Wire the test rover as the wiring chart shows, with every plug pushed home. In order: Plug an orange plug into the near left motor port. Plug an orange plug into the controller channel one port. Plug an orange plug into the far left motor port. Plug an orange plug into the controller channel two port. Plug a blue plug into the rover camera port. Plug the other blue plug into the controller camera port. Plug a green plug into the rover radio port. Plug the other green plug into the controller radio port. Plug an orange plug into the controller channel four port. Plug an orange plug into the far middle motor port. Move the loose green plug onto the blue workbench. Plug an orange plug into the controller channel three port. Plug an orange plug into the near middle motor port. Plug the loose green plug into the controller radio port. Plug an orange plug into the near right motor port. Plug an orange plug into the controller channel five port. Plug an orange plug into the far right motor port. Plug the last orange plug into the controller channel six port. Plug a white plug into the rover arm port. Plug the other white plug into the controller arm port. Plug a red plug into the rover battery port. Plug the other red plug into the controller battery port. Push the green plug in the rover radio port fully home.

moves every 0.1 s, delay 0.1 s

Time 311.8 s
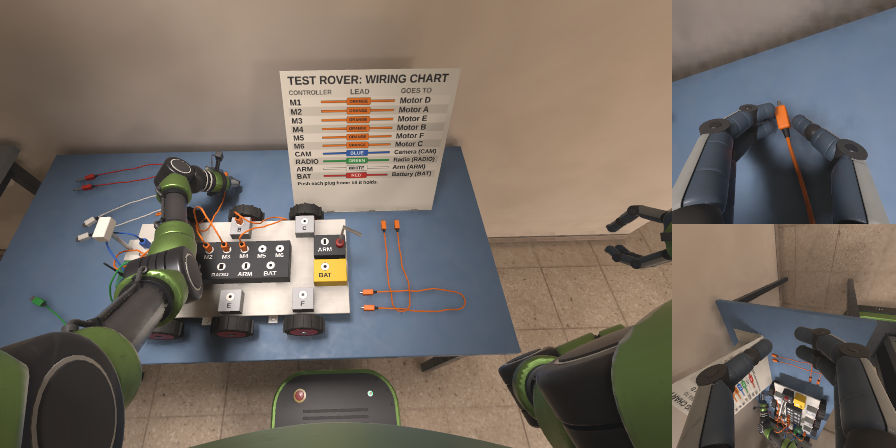C560 R636641321481589540507542410025t500478645i512520647m488520646e584651258 L411708412493572569594529480016t500516645i512483646m488483647e424637299 E499560

Lt500496500i500504500m500505500
Li500504500m500505500
Lt500501501i500504501m500501500
Lt500502500i500504500m500500499
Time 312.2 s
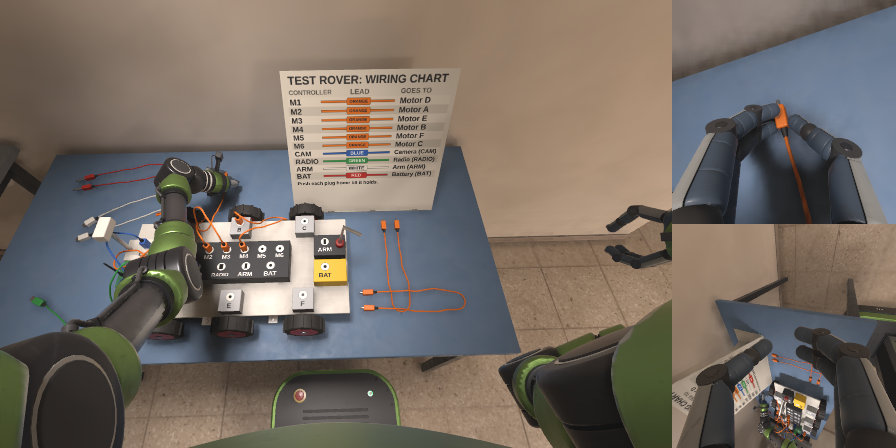C560 R636641321481589540507542410025t500478645i512520647m488520646e584651258 L411708412493572569594529479008t500513645i512488646m488487647e425637299 E499560

Li500505500m500500499
Li500506500
hold
Lt500491497i500507497m500507498
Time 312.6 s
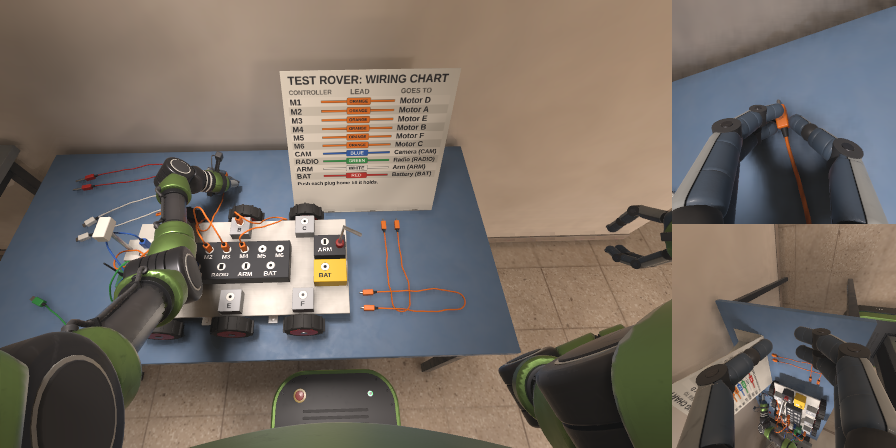C560 R636641321481589540507542410025t500478645i512520647m488520646e584651258 L411708412493572569593529480008t500514645i512492647m488486647e424637299 E499560

Lt500481491i500514492m500515494
Lt500474485i500519488m500521490
L500497499t500477487i500515492m500522490
L500493500t500483491i500508496m500522490
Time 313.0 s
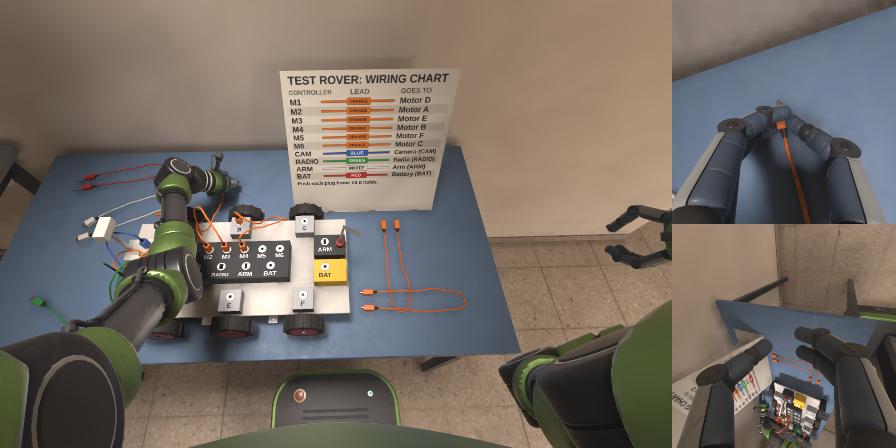C560 R636641321481589540507542410025t500478645i512520647m488520646e584651258 L411708412493572569593529479000t500509643i512501642m488486647e424637299 E499560

L500488500t500490496i500503499m500519492
L500482500t500496499i500499501m500514494
L500478500
L500476500
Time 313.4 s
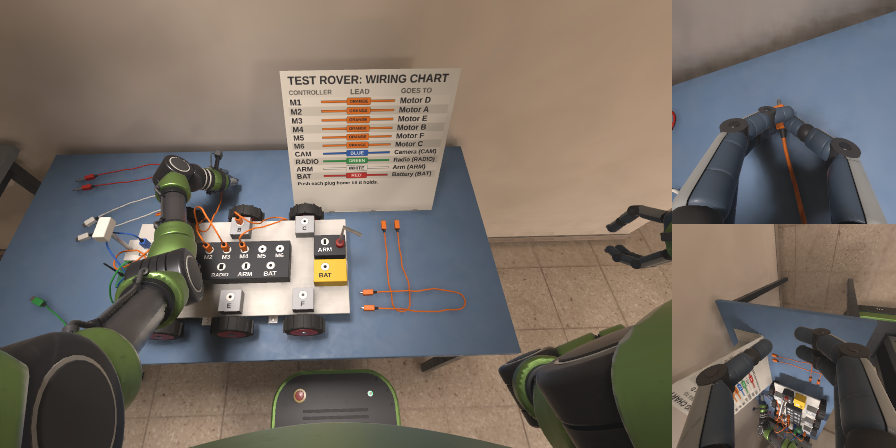C560 R636641321481589540507542410025t500478645i512520647m488520646e585651258 L411704412493572569594529479000t500509643i512501643m488486647e425638297 E499560

L500480499t500493498
L500487499
hold
L499498499
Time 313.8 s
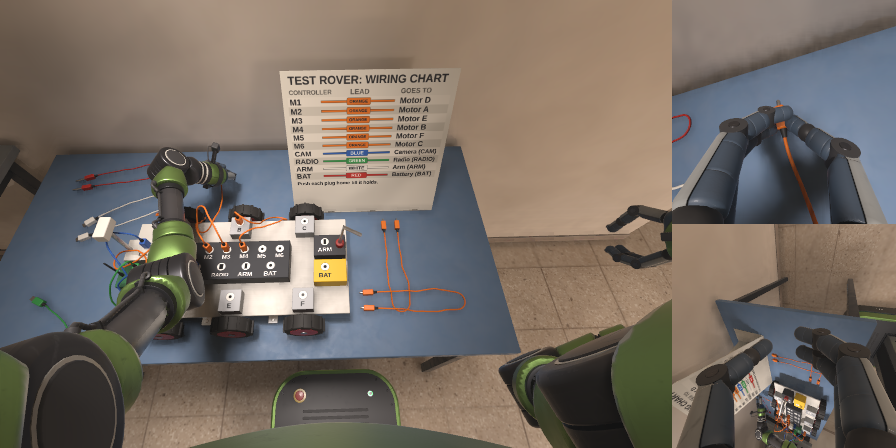C560 R636641321481589540507542410025t500478645i512520647m488520646e584651258 L411699412493572569593529479000t500510644i512501643m488486646e426639296 E499560

hold
hold
L500490496
L501480492500499499500
L503467483498498498500
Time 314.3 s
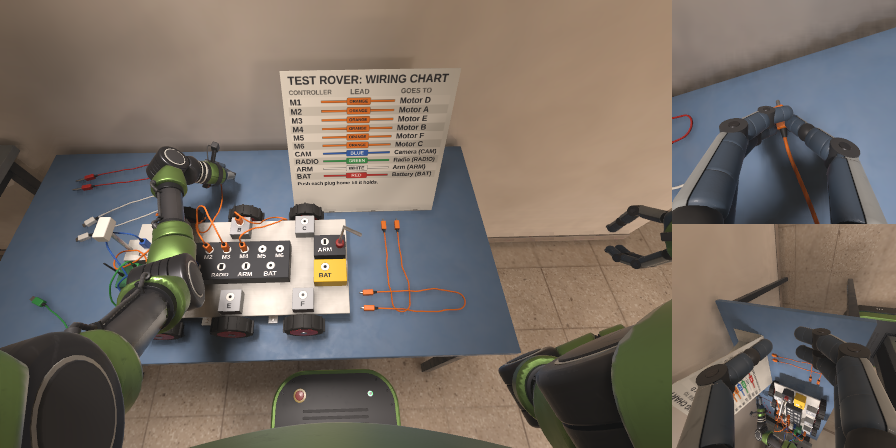C560 R636641321481589540507542410025t500478645i512520647m488520646e585651258 L411698412493572569593529479000t500510644i512501643m488486646e426639296 E499560

L506457474496496495500
L509449462491492492500t500491496i500502499m500515494
L511444452488488488500t500489495i500504498m500517493
L513444444484485484500t500486494i500506497m500519492
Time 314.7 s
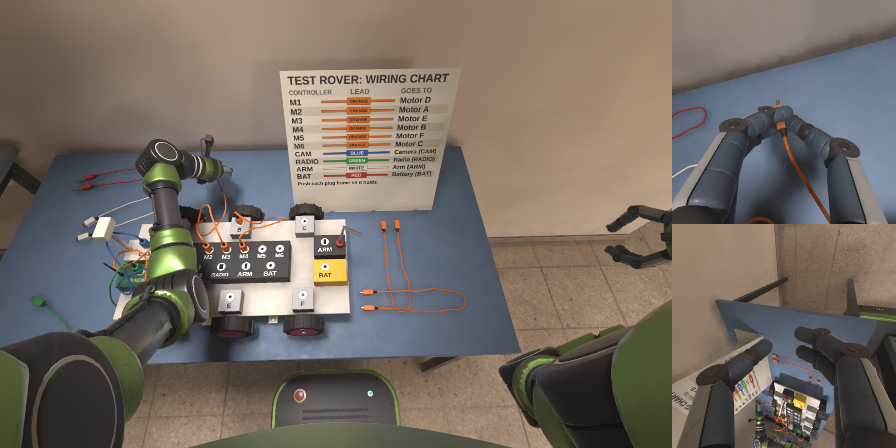C560 R636641321481589540507542410025t500478645i512520647m488520646e585651258 L413686405493575566595524482000t500510644i512501643m488487646e427643290 E499560

L513446439481483481500t500484492i500508496m500521490
L514451436479481479500t500482490i500509495m500523489
L513455434477480477500t500480489i500510494m500525487
L513461436476479476500m500526487
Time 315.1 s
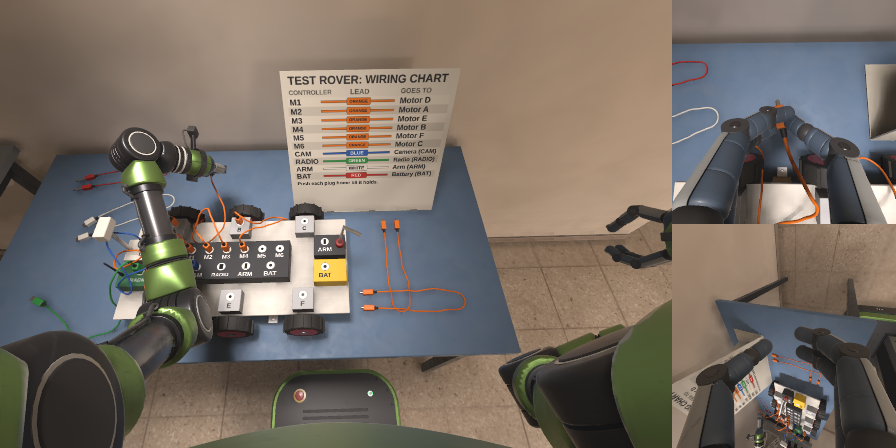C560 R636641321481589540507542410025t500478645i512520647m488520646e584651258 L417667384499588547600501500000t500508643i512503642m488486647e429648281 E499560

L512467439475478475500
L511474443474478475500t500481490
L511481446474478475500
L511487448474477475500
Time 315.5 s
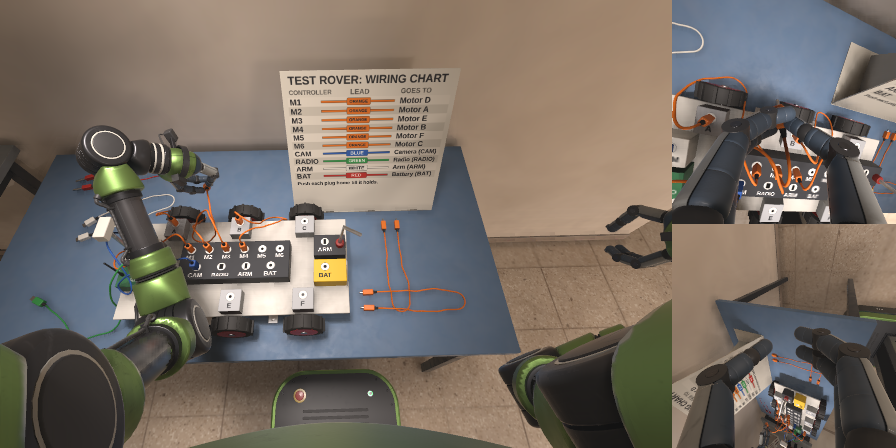C560 R636641322481589540507542410025t500478645i512520647m488520646e584651258 L422657364515596524594478527000t500508643i512503642m488486646e428649277 E499560

L511492448475477475500
L512497445475477475500
L512503441475478475500
L514510435475478475500
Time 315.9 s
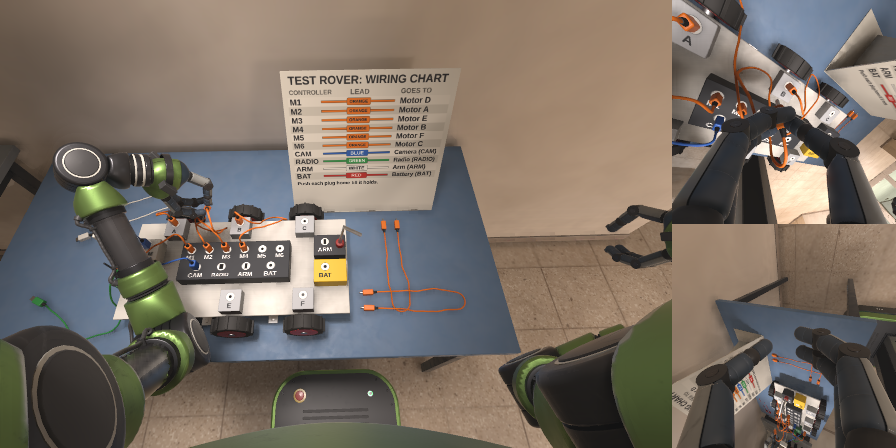C560 R636641322481589540507542410025t500478645i512520647m488520646e585651258 L426655347538592505575466557000t500508643i512503642m488486647e429653268 E499560

L514517430476478475500
L515525427477479477500
L515532429479482479500
L513536441484486484500
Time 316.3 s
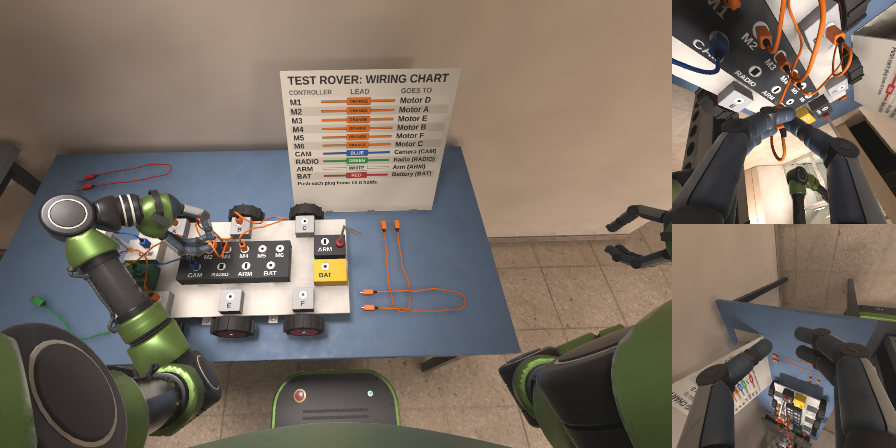C560 R636641322481589540507542410025t500478645i512520647m488520646e585651258 L430659328559581495552467579000t500508643i512503642m488486647e435656254 E499560

L510537456489491489500
L507534472
L504529483t500487494i500505497m500523489
L502521491t500493498i500501500m500518492
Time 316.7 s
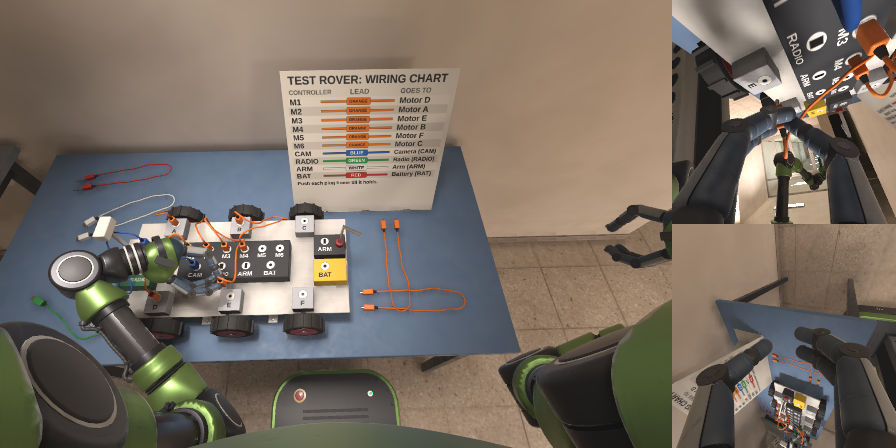C560 R636641322480589540507542410025t500478645i512520647m488520646e584651258 L434671311572569492536473589000t500508643i512503642m488486647e447657240 E499560

L500514495t500496499i500499501m500516493
L499508498
L499505498t500494498
hold
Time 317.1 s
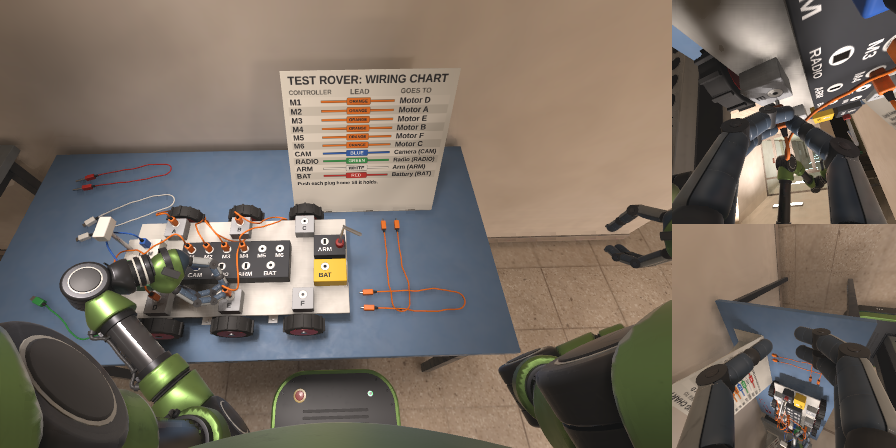C560 R636641322481589540507542410025t500478645i512520647m488520646e584651258 L435676310572569492536473589000t500510645i512502643m488487646e449657239 E499560

hold
hold
Lt500492497m500514494
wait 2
L499500499502500500500
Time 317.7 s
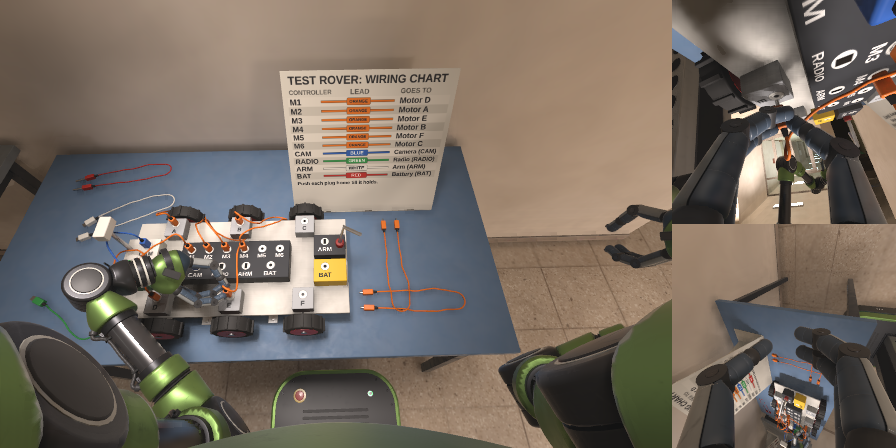C560 R636641322481589540507542410025t500478645i512520647m488520646e584651258 L435677309572569492536473589000t500511645i512502643m488487646e449657239 E499560

L498501498504500500500
L498503498
L499504498
L500506498
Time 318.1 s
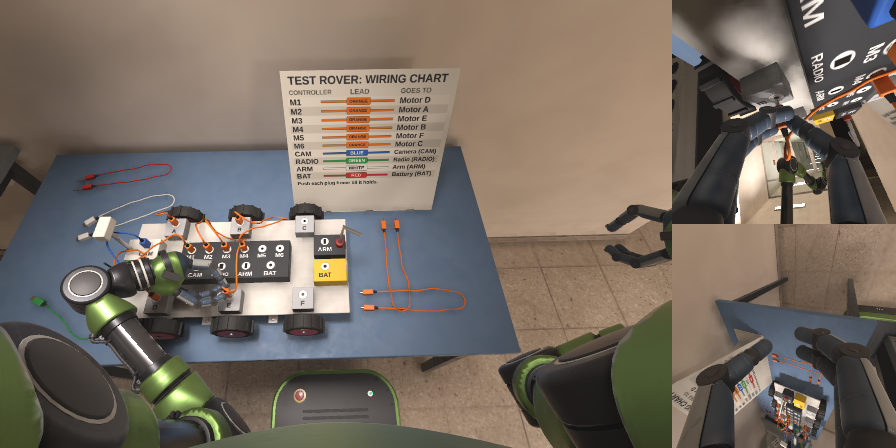C560 R636641322481589540507542410025t500478645i512520647m488520646e584651258 L434677309572570494536470588000t500511645i512502643m488487646e449657238 E499560

L500507499
L500508499
L500509499t500491496i500501499m500515493
L500509498t500488495i500503498m500517493
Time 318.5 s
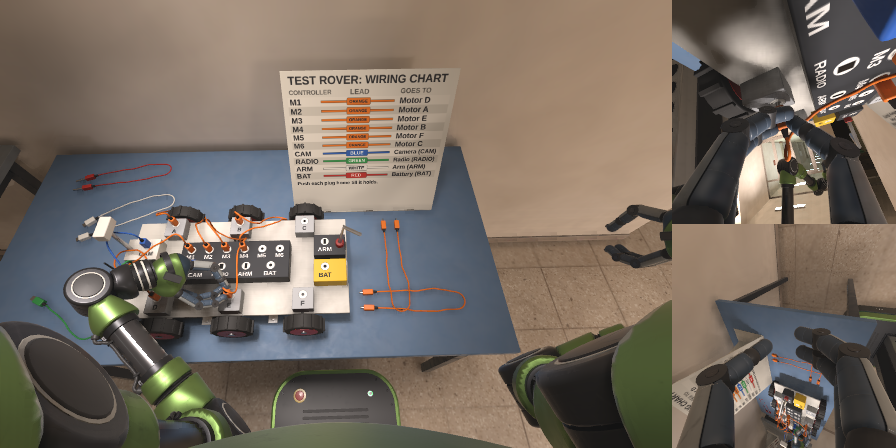C560 R636641322481589540507542410025t500478645i512520647m488520646e584651258 L434679309572570494536470588000t500511645i512502643m488488646e450657238 E499560

L501509498t500485493i500505497m500518492
Lt500482491i500506496m500520491
Lt500480490i500508496m500522490
L500502499t500479488i500509494m500523488
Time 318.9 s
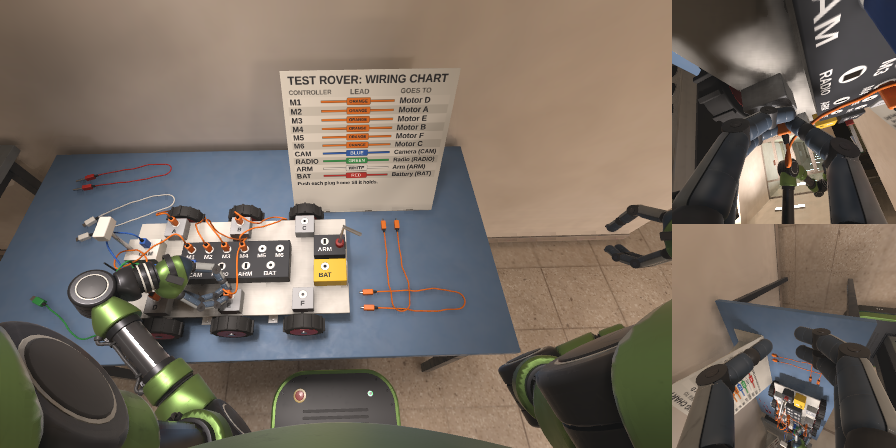C560 R636641322481589540507542410025t500478645i512520647m488520646e584651258 L435681309572570494536470588000t500510644i512504642m488488646e450657238 E499560

Lt500479489i500508495
Li500508495m500524488
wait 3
L500503500
L499506500
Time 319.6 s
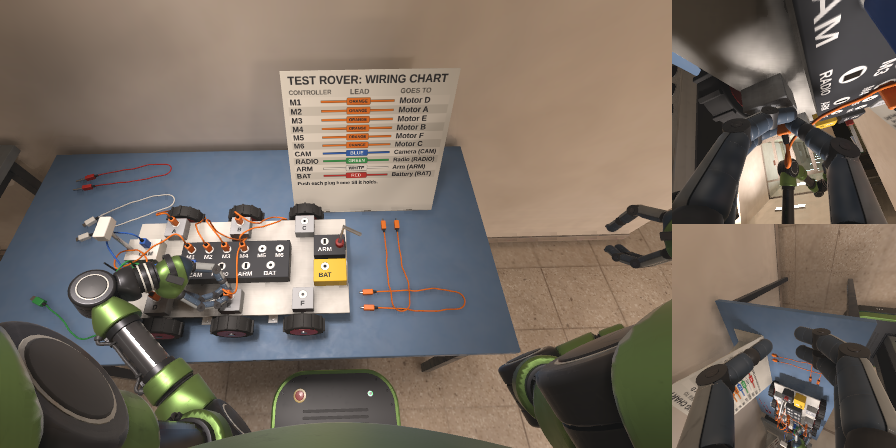C560 R636641322481589540507542410025t500478645i512520647m488520646e584651258 L435681309572570494536470588000t500510644i512505641m488488646e450657238 E499560

L499507500
hold
hold
L500504499
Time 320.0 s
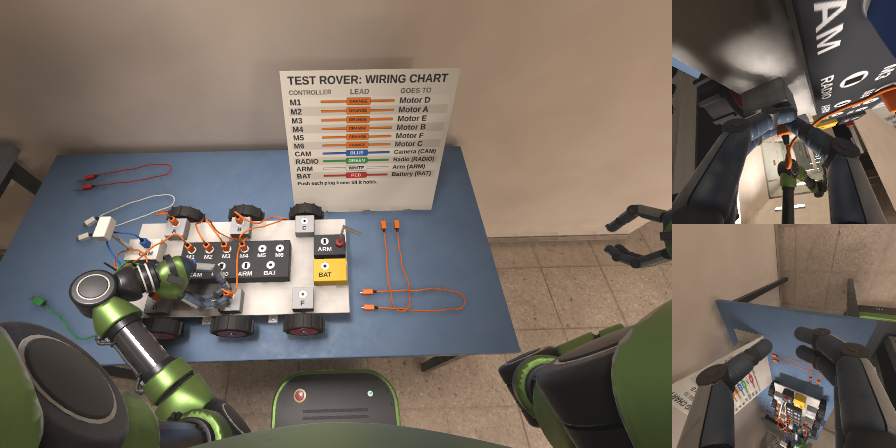C560 R636641322480589541507542410025t500478645i512520647m488520646e584651259 L434682310572569494536470588000t500510644i512505641m488488646e450657238 E499560

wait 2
L500500499
L500496499t500484493i500506497m500519492
L500496499t500494498i500502499m500507498
Lt500501500i500499500m500499500
